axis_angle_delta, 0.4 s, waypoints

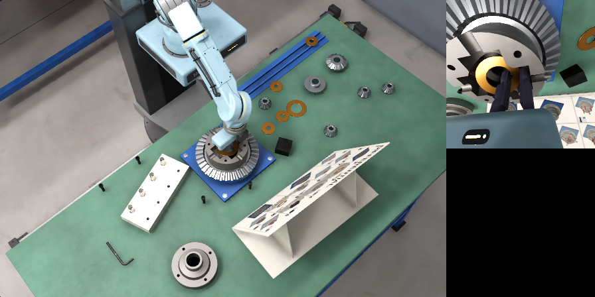R 564 -192 80, 0 0 -100, 0 100 0, 16. Base. Camera 1175 -712 1453, -39 30 -87, 66 75 -4

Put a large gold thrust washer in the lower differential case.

position: -0.1 0.2 0.1; rotation: -0.64 -0.14 0.76 0.2; gripper: 0.9
base: 0.0 0.0 0.0
